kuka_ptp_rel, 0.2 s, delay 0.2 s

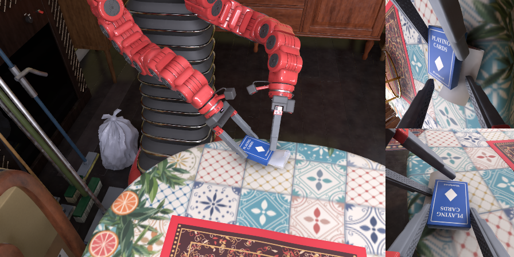R joints -46 6 -7 23 8 -21 152, 418 353 36, 25 73 -63, 95 -33 0, 65. L joints 61 -2 27 31 82 -23 54, 411 421 38, 69 -3 -72, -72 3 -70, 54. Torso joints 682. Camera 1046 355 717, -69 -18 -70, -20 98 -5

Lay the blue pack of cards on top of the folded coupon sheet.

R: PTP_REL {A1 0.14, A2 0.50, A3 -0.17, A4 -0.96, A5 -0.24, A6 0.79, A7 -0.07}
R: GRIP(54.8)
L: GRIP(55.2)
